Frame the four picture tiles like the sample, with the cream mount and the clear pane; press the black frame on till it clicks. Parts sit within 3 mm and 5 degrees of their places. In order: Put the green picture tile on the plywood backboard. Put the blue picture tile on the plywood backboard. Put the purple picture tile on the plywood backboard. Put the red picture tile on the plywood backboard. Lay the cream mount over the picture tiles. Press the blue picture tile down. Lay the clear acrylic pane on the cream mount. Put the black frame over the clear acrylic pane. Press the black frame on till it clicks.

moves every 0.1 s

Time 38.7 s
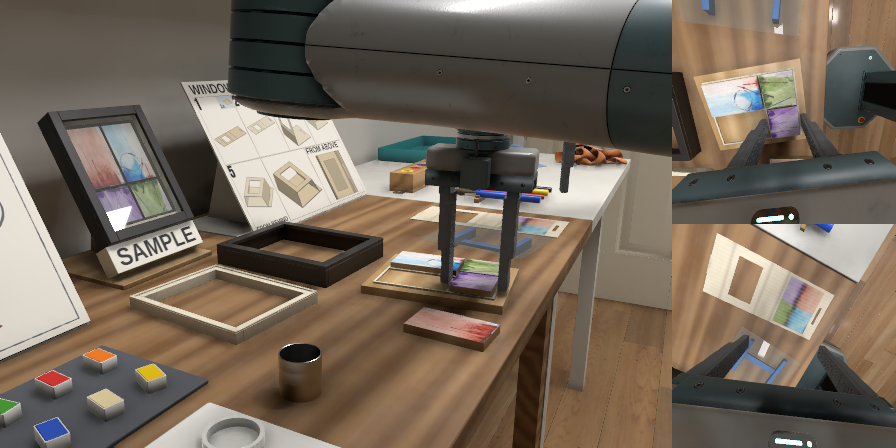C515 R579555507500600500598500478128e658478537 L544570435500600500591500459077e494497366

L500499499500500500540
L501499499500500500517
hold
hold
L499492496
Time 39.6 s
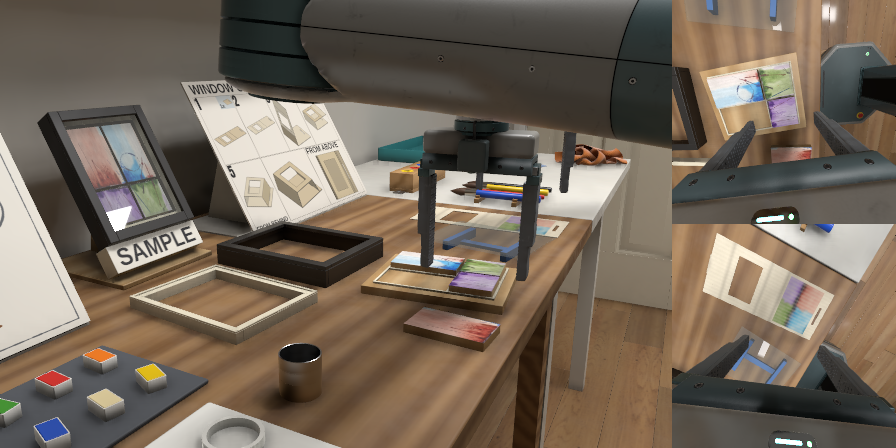C515 R579555507500600500598500478128e658478537 L542564430500600500590500456109e493493361

L474484438500509500500
L475497441500509499500
L480511452499508500500
L487519468
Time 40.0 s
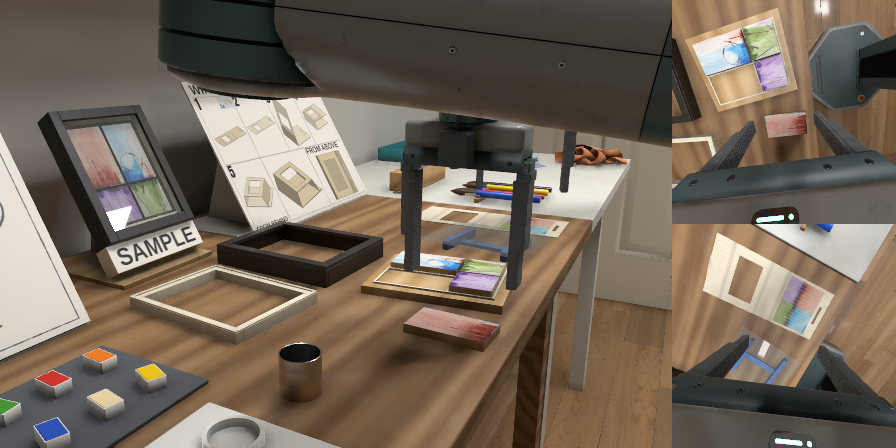C515 R579554507500600500598500478128e658478537 L534561412500600501586500448109e488492341

L494519482499503500500
L498514492
hold
hold
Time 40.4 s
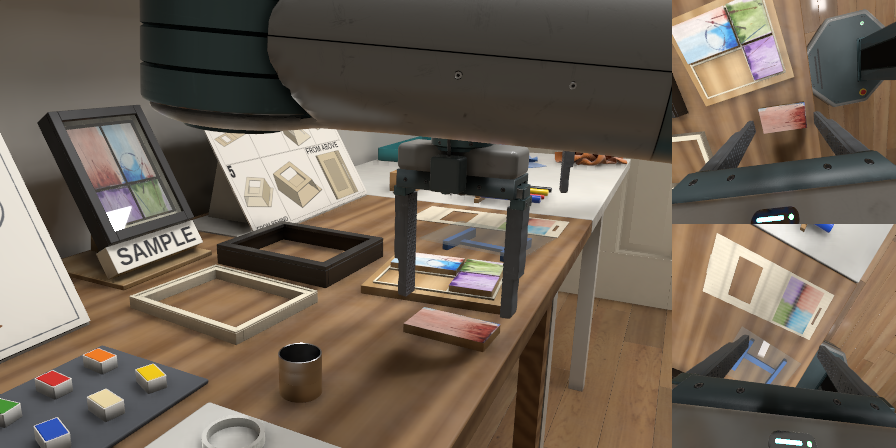C515 R579555507500600500598500478128e658478537 L533566408500600500584500446109e488496336

hold
hold
L499507499
L498515499500499500500
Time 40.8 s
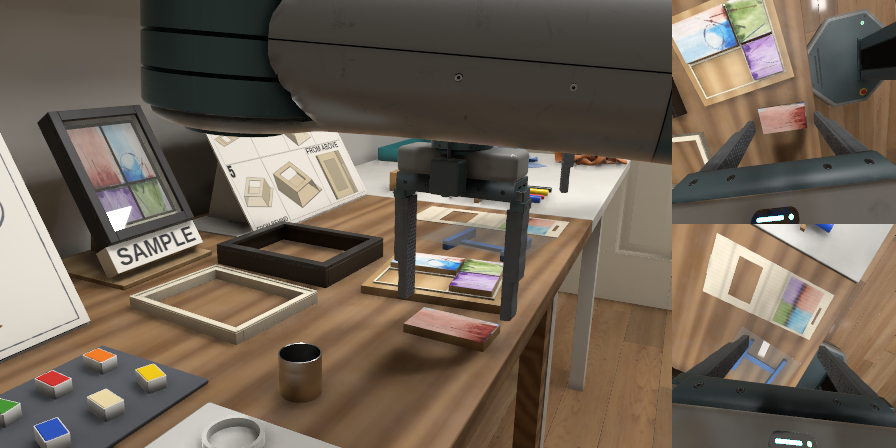C515 R579555507500600500598500478128e658478537 L533567408500600500584500446109e488497336

L498519499
L499517499
L500511499
hold
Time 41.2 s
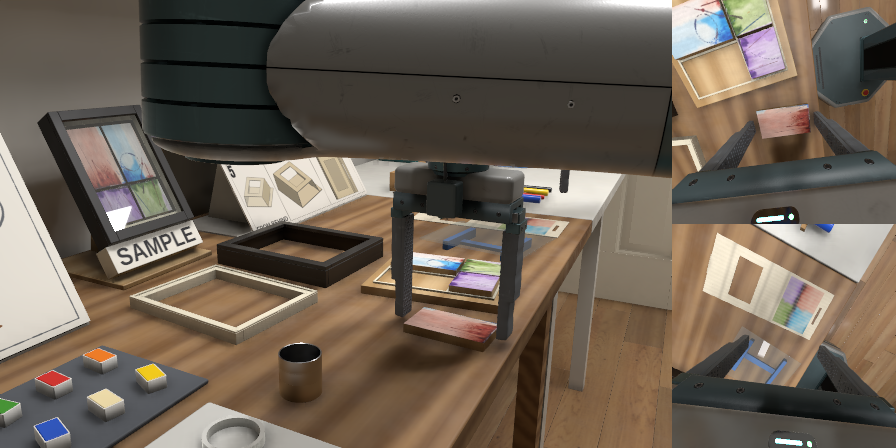C515 R579555507500600500598500478128e658478537 L532573408500600500585500447109e487501337

hold
hold
hold
L500499499500500500477
hold
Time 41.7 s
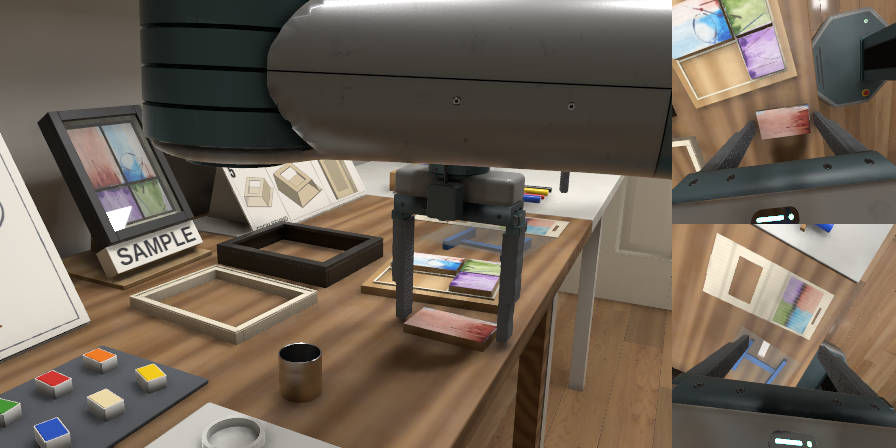C515 R579555507500600500598500478128e658478537 L532573408500600500585500447094e487501337

hold
hold
L500492500e500491499
L500480503501499500500e501486501
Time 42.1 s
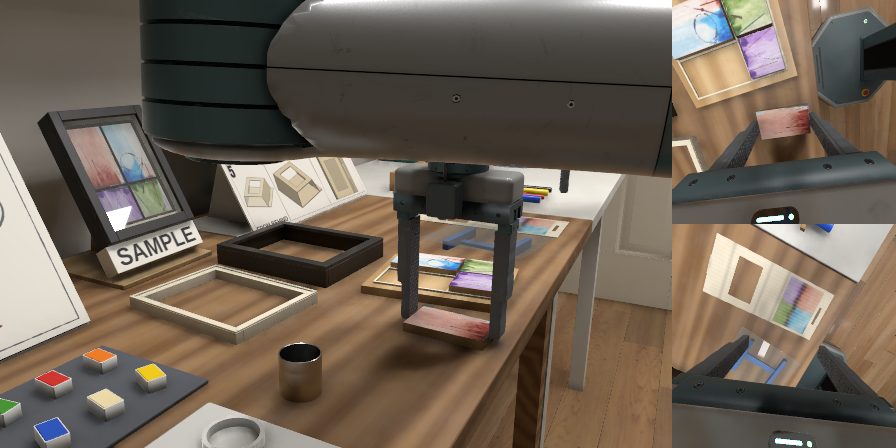C515 R579555507500600500598500478128e658478537 L532572408500600500585500447093e487501337

L498469513501497499504e502478506
L496464529502495498500e504480518
L493467545501494498500
L492474556502493497500
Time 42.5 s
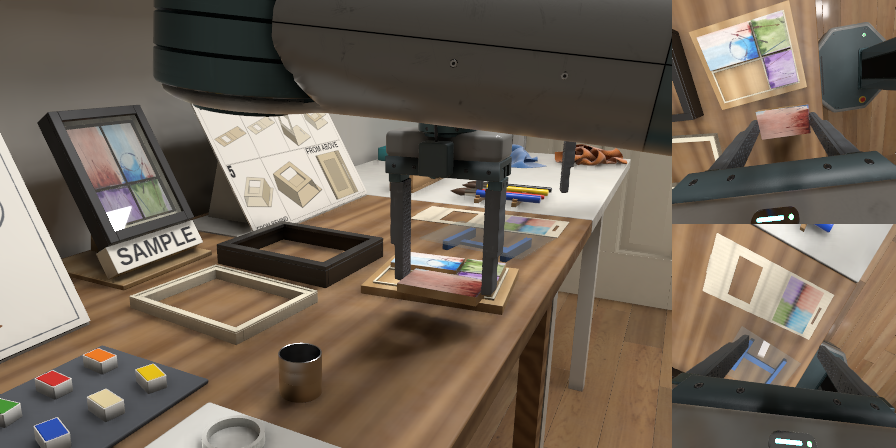C515 R579554507500600500598500478128e658478537 L530562418502600501587498451093e488494341

L491483563502493497500
L490492565502492498500
L491503557502493498500
L493515543503494499500
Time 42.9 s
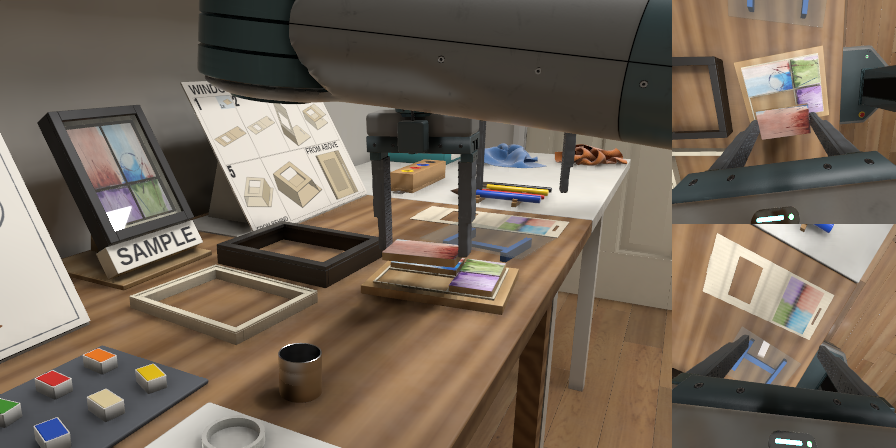C515 R579555507500600500598500478128e658478537 L527560437505600502591496458093e491493356

L496521527
L498519513502498500500
L499513505
hold
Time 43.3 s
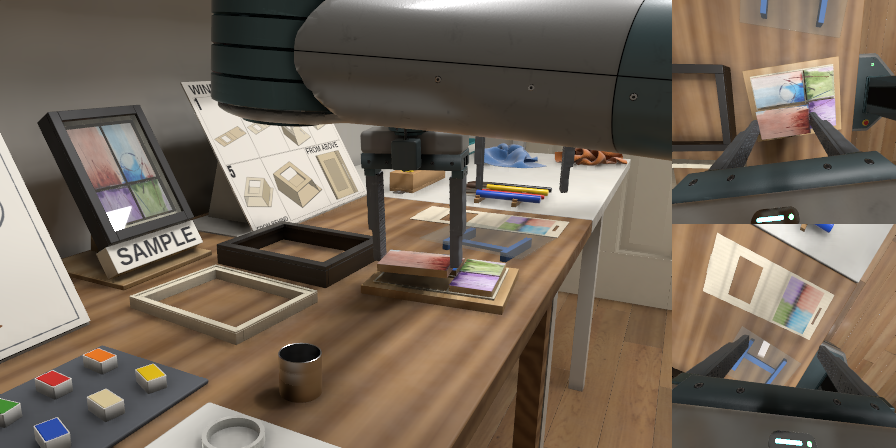C515 R579554507500600500598500478128e658478537 L526565442506600504592496460093e492498360

hold
hold
hold
L500503498
L501507498
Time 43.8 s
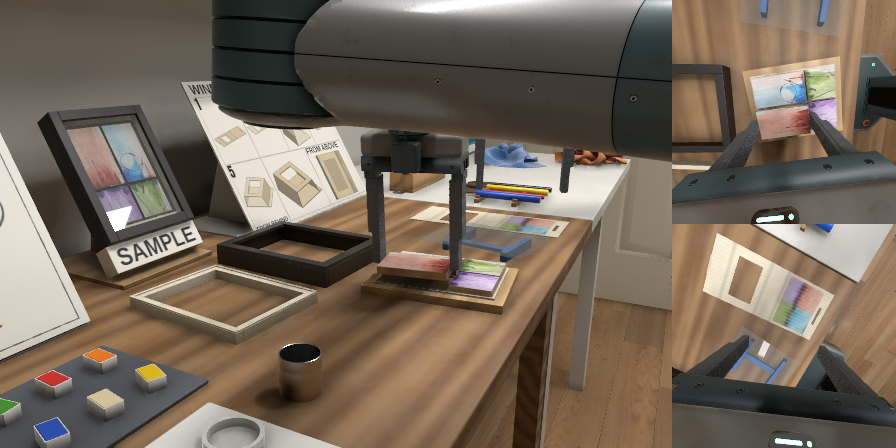C515 R579554507500600500598500478128e658478537 L526566443506600504592496460093e492498361

L501509498
L501508499
L500505499
hold
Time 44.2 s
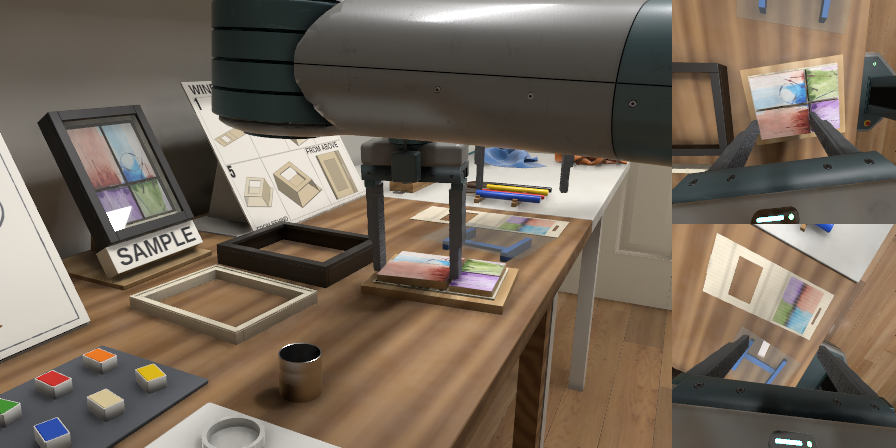C515 R579555507500600500598500478128e658478537 L526569443506600504592496460093e492500361

L499500498
L498499498
L498500498499500500500
L499500499497500501500
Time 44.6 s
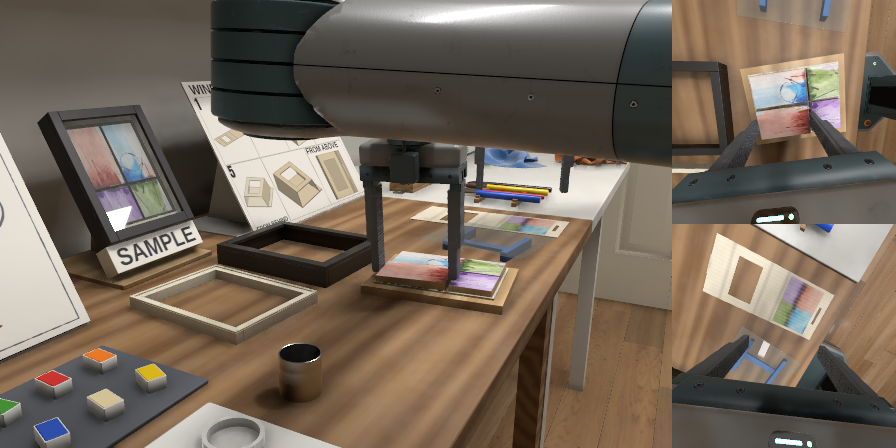C515 R579554507500600500598500478128e658478537 L526569442506600504592496460093e492500360

L500500499496500501500
L501500499495500502500
L501500499
hold
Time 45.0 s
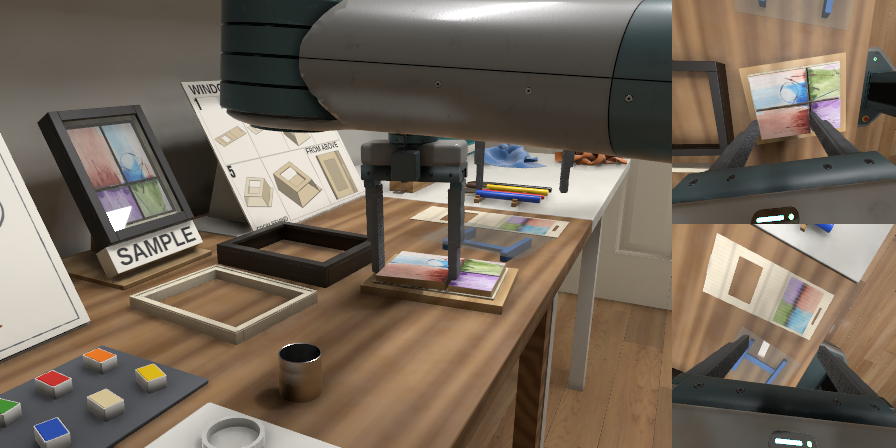C515 R579555507500600500598500478128e658478537 L526569442504600499592496460093e493499363

hold
hold
R500498499500500500460 L500499499500500500514
R500498499500500500460 L500499499500500500510
R500498499500500500460
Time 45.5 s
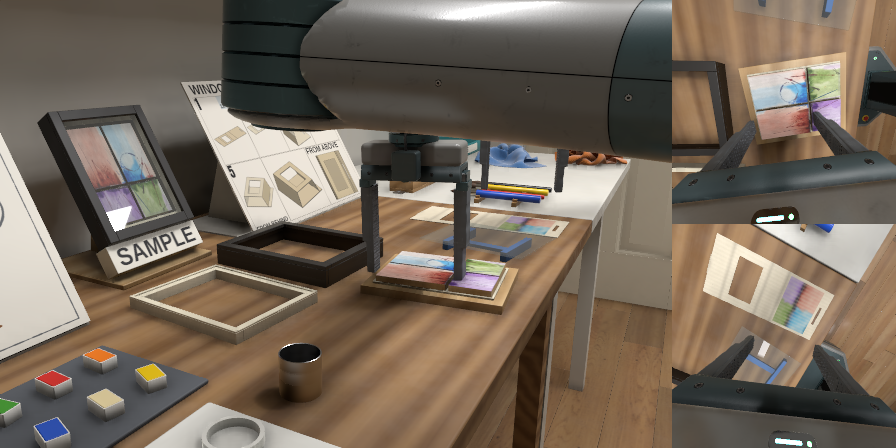C515 R579554507500600500598500478095e658478537 L526569442504600498592496460105e493499364

R500499499500500500485
hold
hold
R500501499498504501500 L497493499500504500500
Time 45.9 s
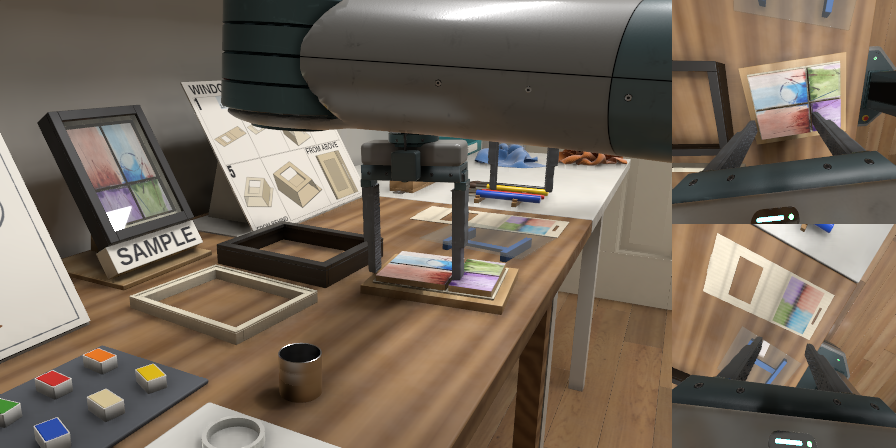C515 R578554507500600500598500478080e658478537 L526569442504600498592496460103e493499364

R498504499495511502500 L492481499500512500500
R497508499492517503500 L481473499500524501500
R495510500491521504500 L467472499501536501500
R494511500490523505500 L455477500501545501500
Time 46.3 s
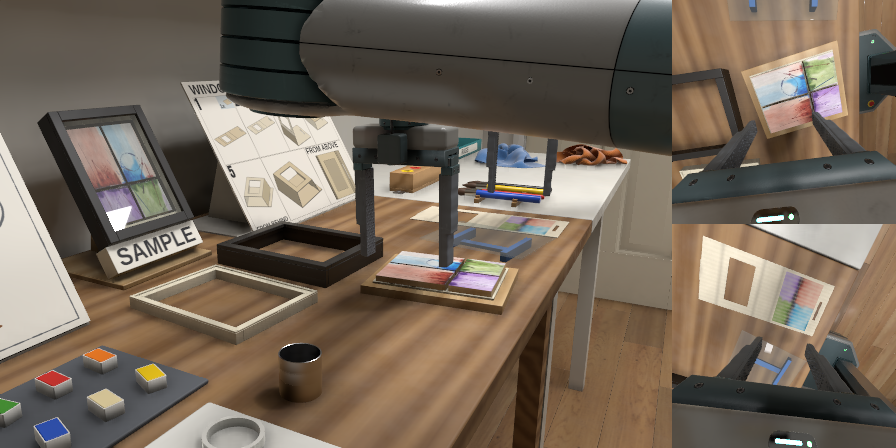C515 R578557507497600493593500464080e660481537 L521563443503600498582496443103e493496363

R494510500490523505500 L447483499501550500500e497495489
R493512498491521505500 L444487499501552501500
R492514494493516504500 L443490500501553501500
R492515492496510503500 L443493500502553501500
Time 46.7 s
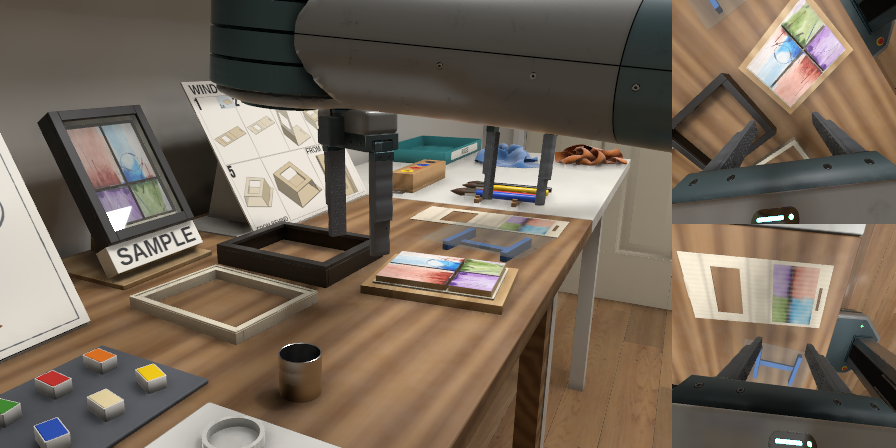C515 R575561507490598485583500444080e664485538 L504559443502600498540497408103e492495360

R493513491498505502500e494501501 L442495500502553501500
R495509492 L442499499502553500500
R497504494 L442501500501553501500
L447508500501550501500
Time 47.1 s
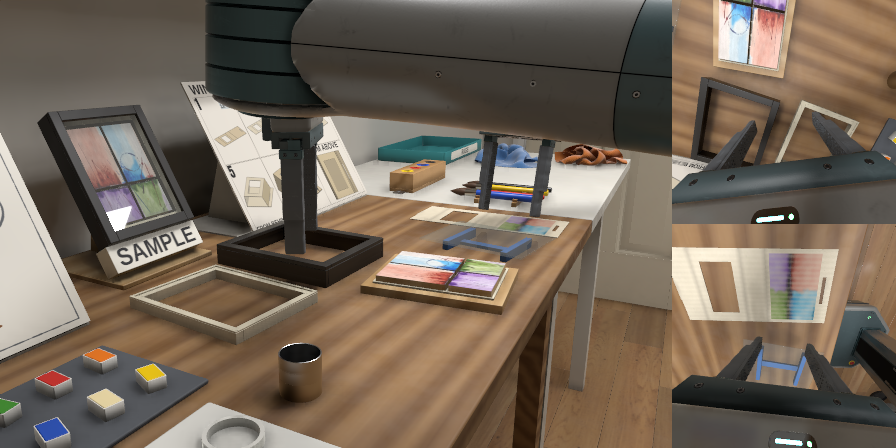C515 R573564505487598483580500440080e663486538 L486558443501600499484499401103e491496359

L455516500501544501500
L468520500501534501500
L482519499501521500500
L492514499
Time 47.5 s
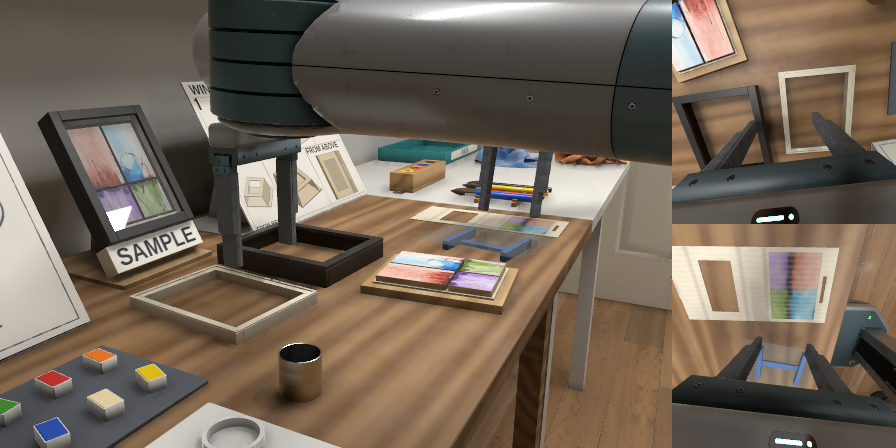C515 R573565505487598483580500440080e663486538 L474563443501600500445500416103e492500360

hold
hold
hold
hold
L502508498500500501460
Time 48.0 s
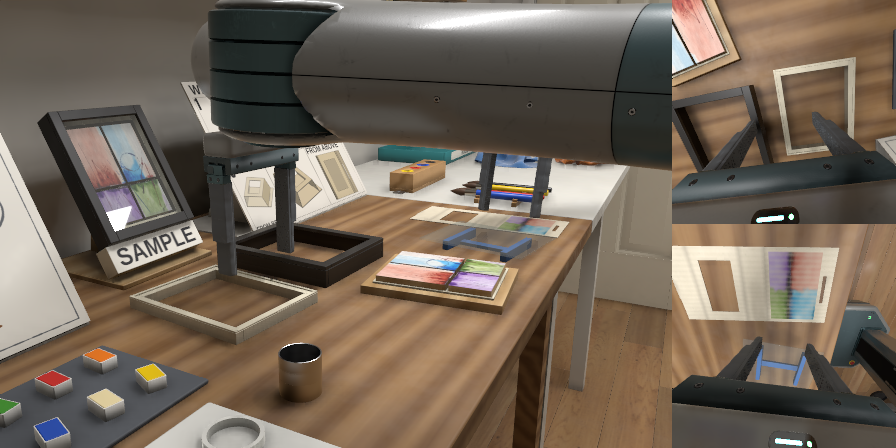C515 R573565505487598483580500440080e663486538 L473565443501600500443500418103e492501360

L503516498500500501460
L503520498500500501460
L501518498501500501466
L500511498
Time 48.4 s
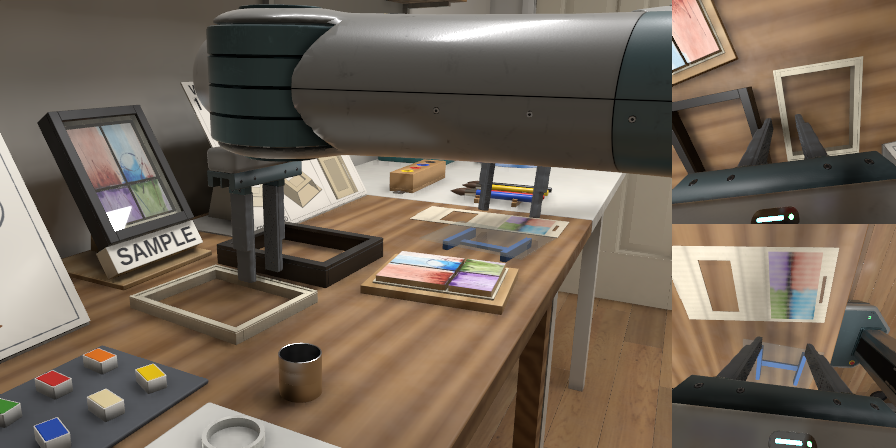C515 R573565505487598483580500440080e663486538 L474571443500600500443500418030e491504359

hold
L501501499500500500500
hold
hold
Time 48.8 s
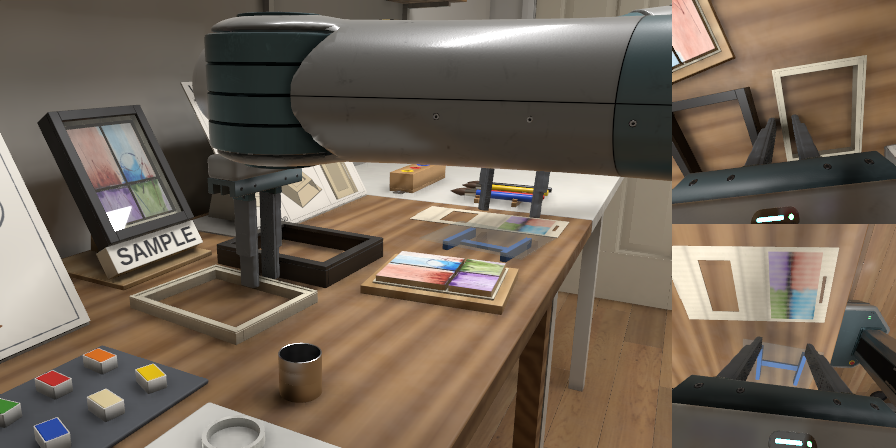C515 R573565505487598483580500440080e663486538 L474572443499600500443500418030e491505359

hold
hold
hold
L501499498500500500470
hold
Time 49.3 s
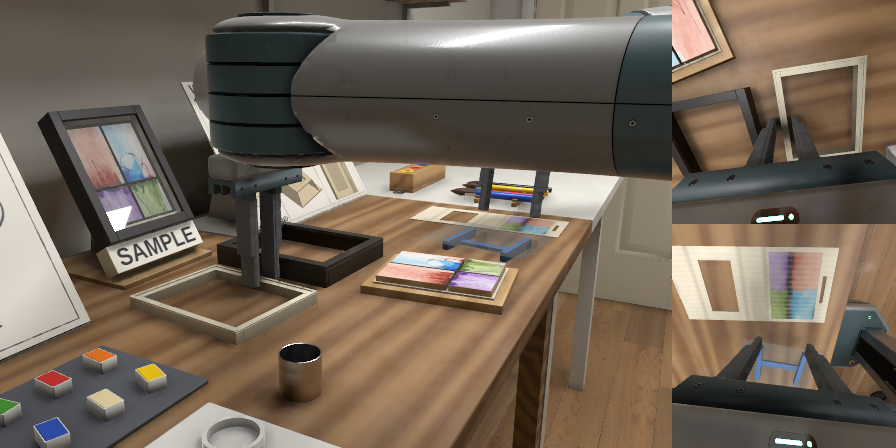C515 R573565505487598483580500440080e663486538 L474572443499600500443500418014e491505359

hold
L500499499
L501492499
L503479500501499500500
L513466503501498500500
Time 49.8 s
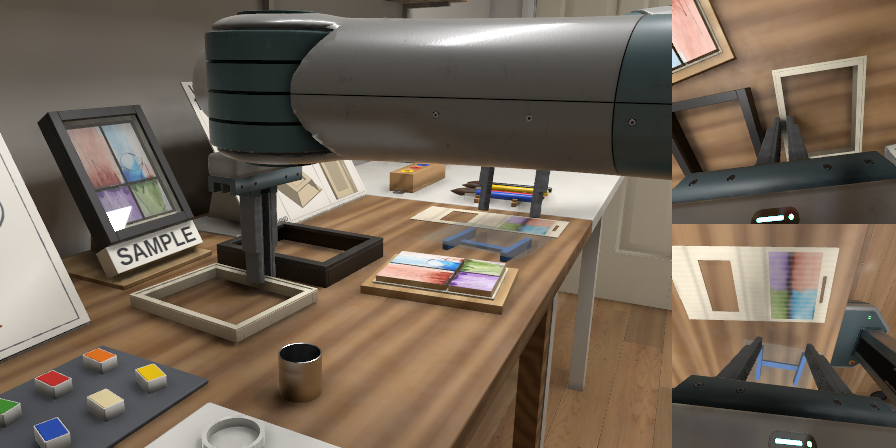C515 R573565505487598483580500440080e663486538 L474571443500600500443500418011e491504359

L527459508501496500500
L542461513500495500500
L554467516500495500500
L560475518500495500500
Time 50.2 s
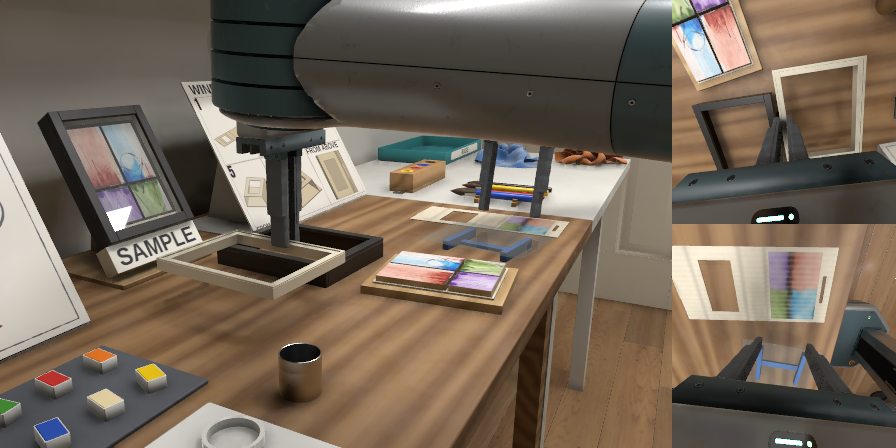C515 R573565505487598483580500440080e663486538 L484559447499600501447500415011e492498361

L564481519501495500500
L565486519501495500500
L566490520501495499500
L566494520501495499500
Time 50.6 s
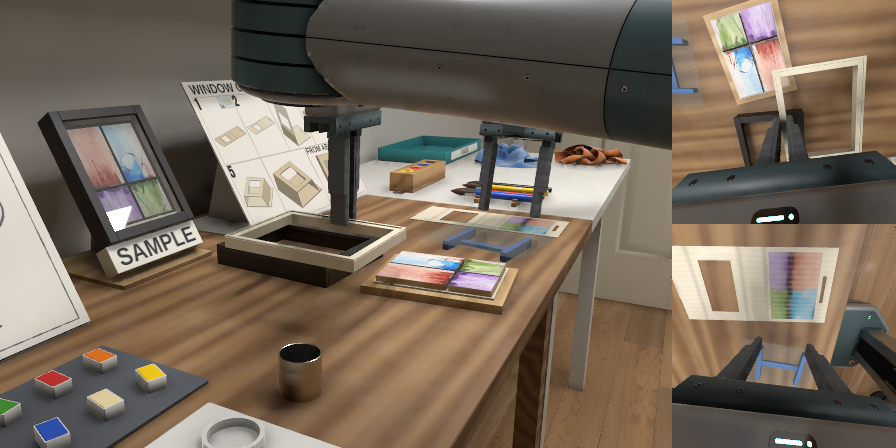C515 R573565505487598483580500440080e663486538 L504554453499600502452501412011e495494368

L567497520501495499500e515495532
L567501520501495500500e517495534
L566504519501495500500
L558510517501495500500
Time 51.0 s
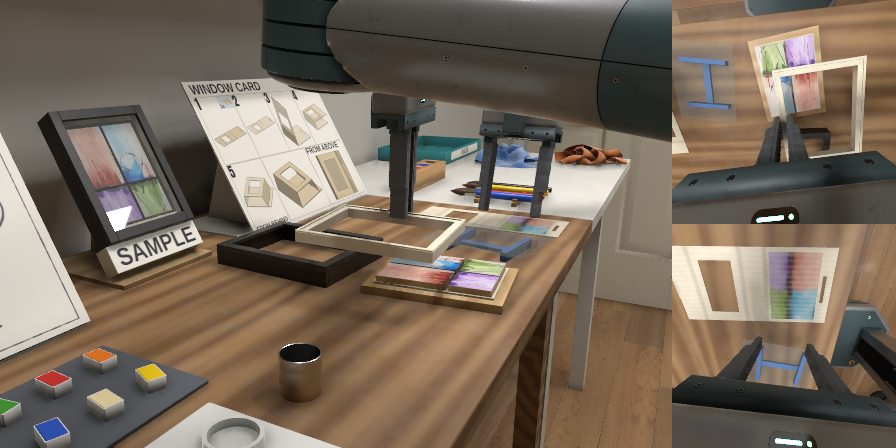C515 R573565505487598483580500440080e663486538 L525554460498600502457501410011e500492378

L546518513501496500500
L530521508
L516518503
L506511501
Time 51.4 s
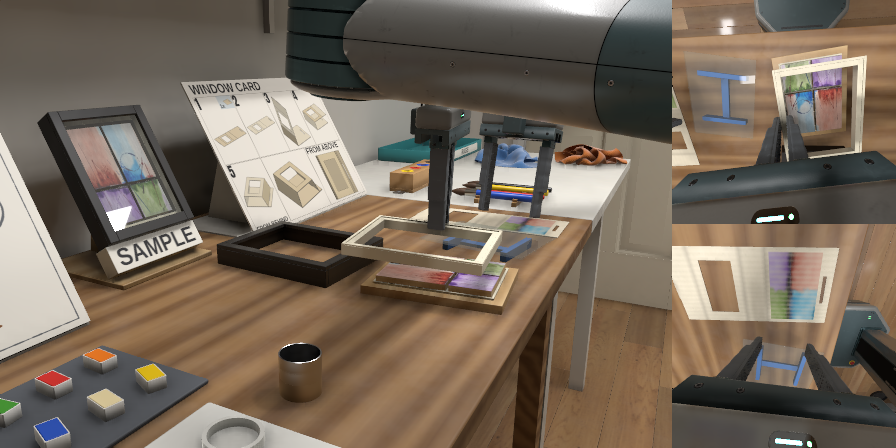C515 R573565505487598483580500440080e663486538 L537560464498600503460502408011e503495384

L502506499
hold
L501500499
hold
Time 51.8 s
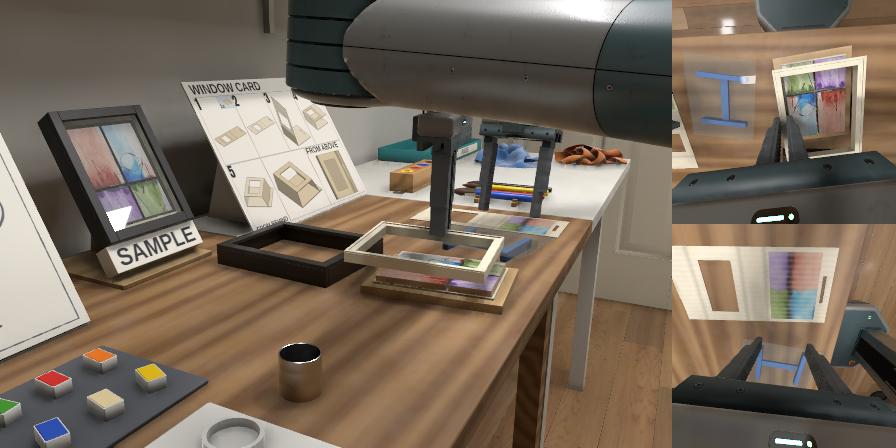C515 R573565505487598483580500440080e663486538 L537561464498600503460502408011e503496385

hold
L508501495500499500500
L514504491
L517508489
L515510490
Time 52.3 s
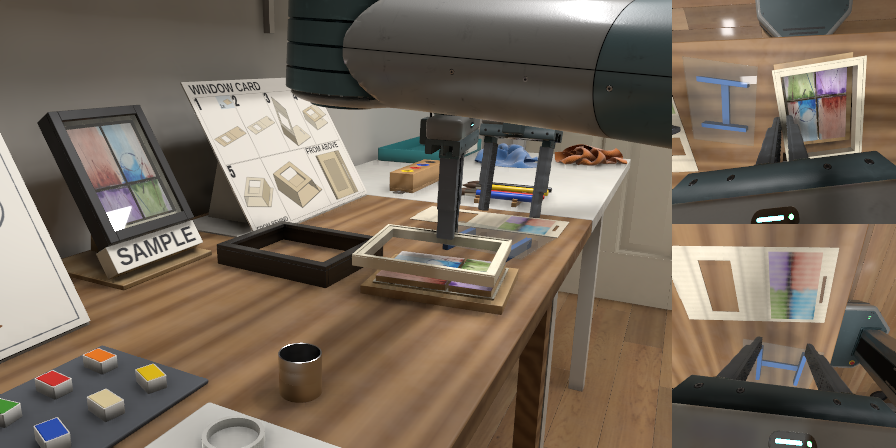C515 R573565505487598483580500440080e663486538 L540563463498600503461502408011e503497385

L510511493
L505512496
L502510498
L501508499
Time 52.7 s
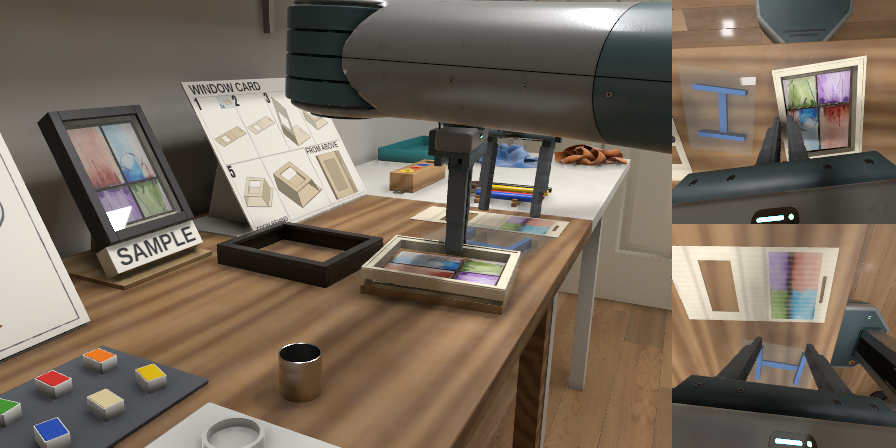C515 R573565505487598483580500440080e663486538 L543567461498600503461502408011e503499385

hold
L501502500
L500500500
L500500501
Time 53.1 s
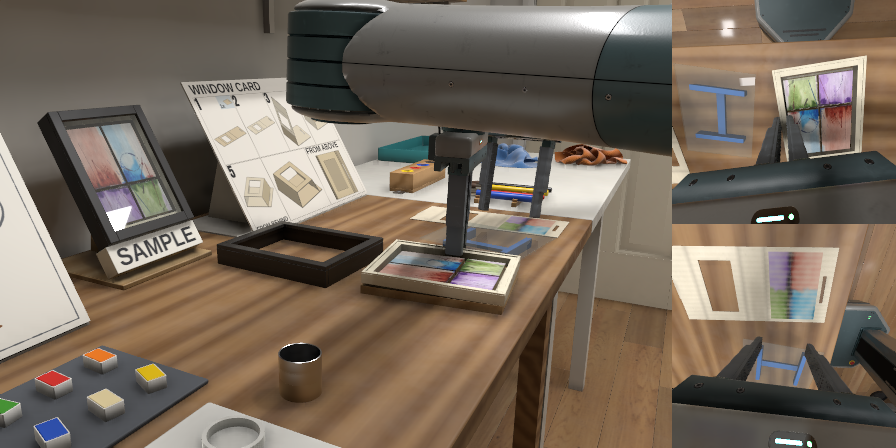C515 R573565505487598483580500440080e663486538 L543568461499600503461502408011e503500385

L499501501500500500500
L500502500499500499500
L500502499
L500503499499500499500
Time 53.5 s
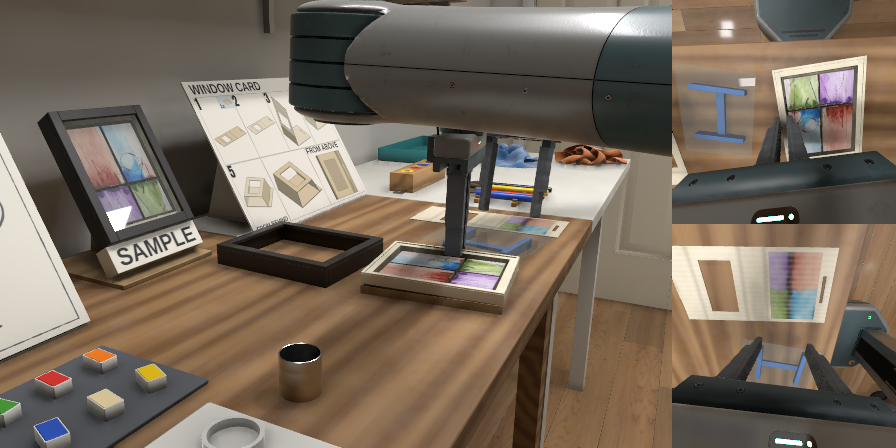C515 R573565505487598483580500440080e663486538 L542568462499600501461501408011e503500386

hold
hold
hold
hold
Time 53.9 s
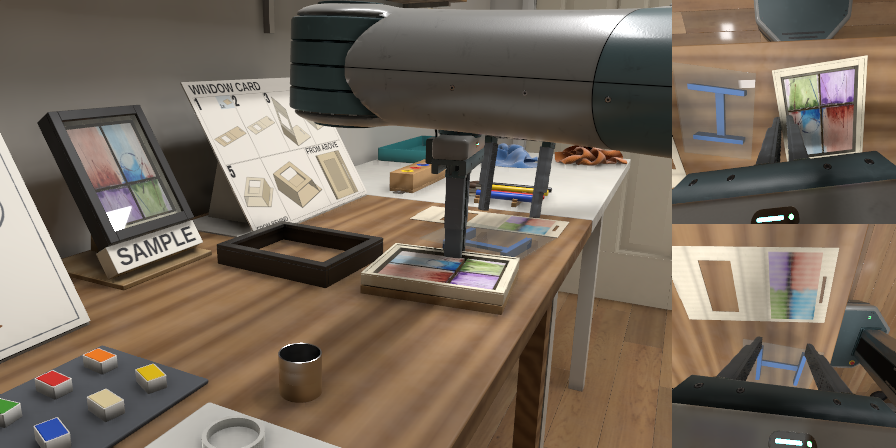C515 R573565505487598483580500440080e663486538 L542569462500600501461501408011e503501386

L500500498500500500514
L500500498500500500510
hold
hold
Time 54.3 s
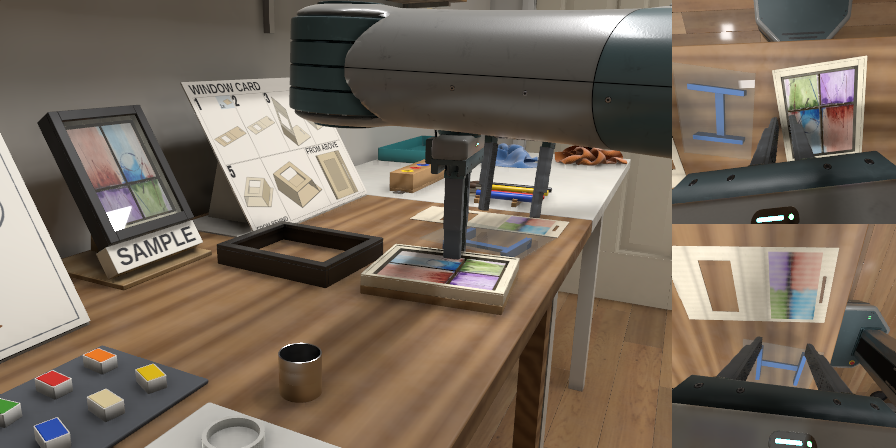C515 R573565505487598483580500440080e663486538 L542569462500600501461501408021e503501386

L501498499500499500500
L501493499500495500500
L501487499499488499500
L502484499499475497500
L503485500499462494500
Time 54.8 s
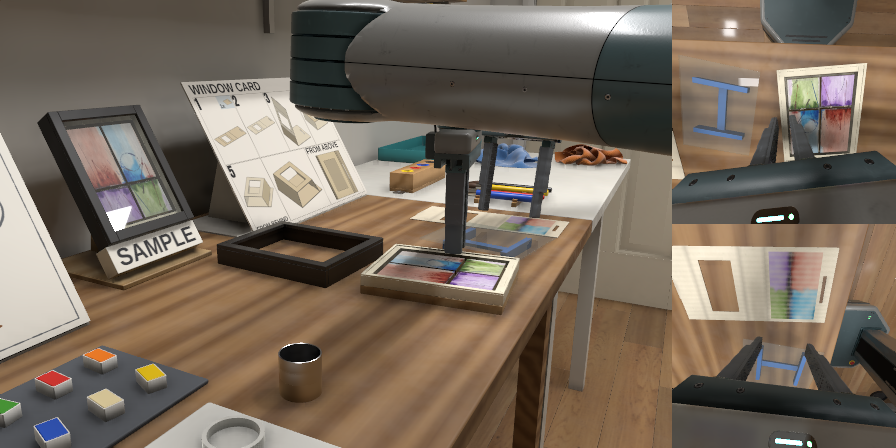C515 R573565505487598483580500440080e663486538 L543567462501600500467500406021e503499386

L503487501500453492500
L503488503500449491500
L504490504501447491500
L504490506502447492500
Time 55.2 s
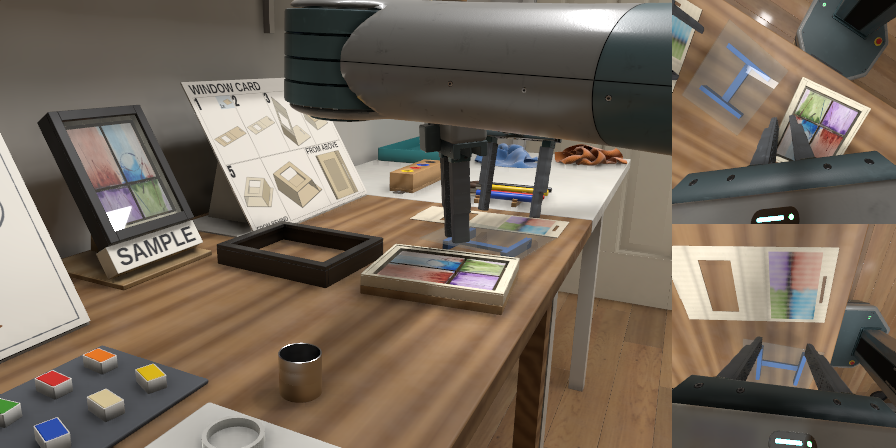C515 R573565505487598483580500440080e663486538 L543563463509600503523500403021e502499384

L504491508504447492500
L504492509505449493500
L505499510505458494500
L507506511503470496500
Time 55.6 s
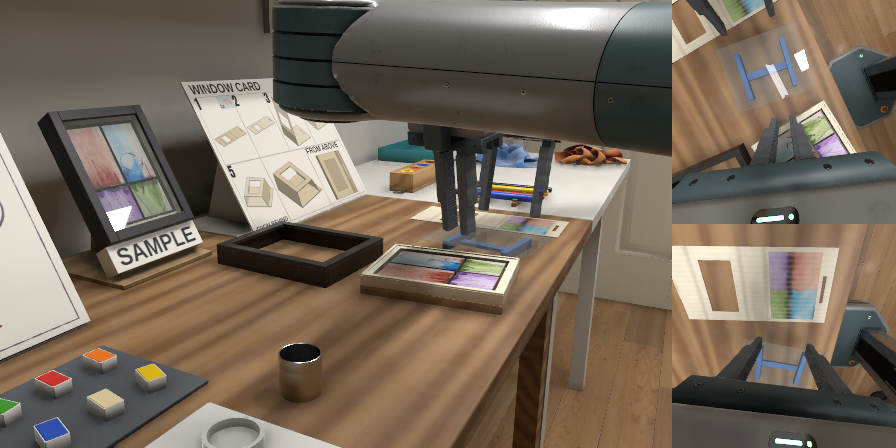C515 R573565505487598483580500440080e663486538 L545561466513598513571500429021e500499380

L507511510502483498500
L507510509
L504507505
hold
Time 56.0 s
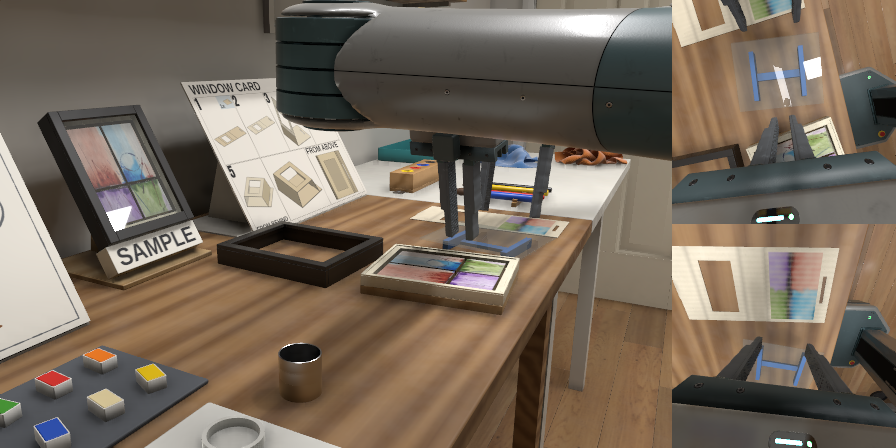C515 R573565505487598483580500440080e663486538 L547564469512598516580500440021e501501382

hold
hold
hold
R501505499500501500500 L502505501500501500540
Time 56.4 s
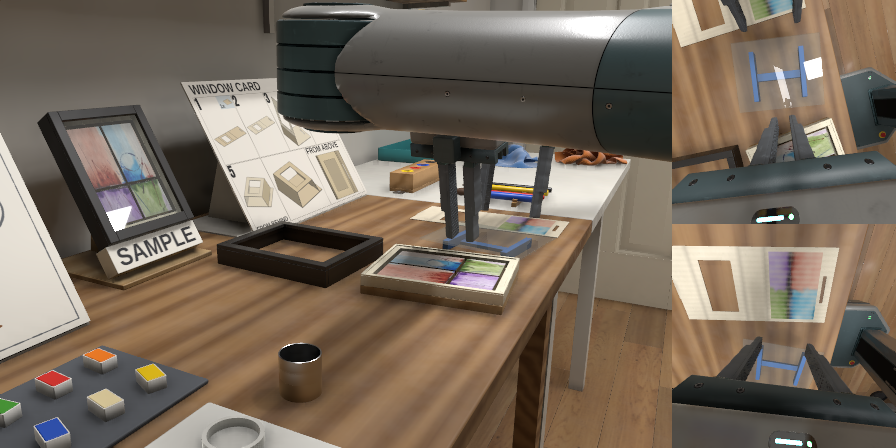C515 R573565505487598483580500440080e663486538 L547565469512598517580500440026e501501382

R503511498500503500500 L502511504500503500540e503504505
R503516498 L502515505500504500538e503509506
R503516498500503500500 L502516505e503509505
R502514498 L502513503
